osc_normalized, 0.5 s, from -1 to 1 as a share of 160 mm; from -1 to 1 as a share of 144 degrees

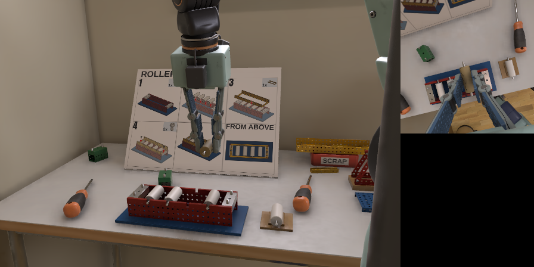R 444 126 153, 20 -9 -98, -44 -90 0, 21. Base. Camera -208 274 347, 95 -19 -26, -21 -98 -3

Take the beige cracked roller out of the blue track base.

[0.263, -0.543, -0.191, -0.002, 0.002, 0.010, 0.83, 0.000, 0.000, 0.000]
